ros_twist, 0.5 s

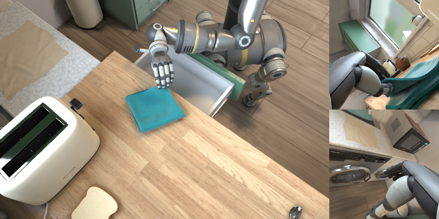R 550 23 1115, 1 0 -100, 100 0 1, 81, tips 13 -10 103, 18 89 104, 3 89 105, -11 90 102, -24 88 86. L 479 525 967, -4 81 -58, 2 -58 -82, 13, tips 13 -26 105, 17 -51 106, 3 -52 105, -11 -53 102, -23 -55 92. Camera 481 965 1696, -1 -43 -90, -99 9 -4

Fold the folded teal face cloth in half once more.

right_twist: {linear: {x: 0.000, y: 0.000, z: 0.000}, angular: {x: 0.00, y: 0.00, z: 0.00}}
right_gripper: {position: 0.081}
right_thumb: {thumb_x: 0.000, thumb_y: 0.000, thumb_z: 0.000}
right_index: {index_x: 0.000, index_y: 0.000, index_z: 0.000}
right_middle: {middle_x: 0.000, middle_y: 0.000, middle_z: 0.000}
right_ring: {ring_x: 0.000, ring_y: 0.000, ring_z: 0.000}
right_little: {little_x: 0.000, little_y: 0.000, little_z: 0.000}
left_twist: {linear: {x: 0.001, y: -0.002, z: -0.004}, angular: {x: 0.00, y: 0.00, z: 0.00}}
left_gripper: {position: 0.000}
left_thumb: {thumb_x: 0.000, thumb_y: -0.018, thumb_z: 0.000}
left_index: {index_x: 0.000, index_y: 0.019, index_z: -0.002}
left_middle: {middle_x: 0.000, middle_y: 0.015, middle_z: 0.000}
left_ring: {ring_x: 0.000, ring_y: 0.018, ring_z: 0.000}
left_little: {little_x: 0.000, little_y: 0.016, little_z: 0.000}
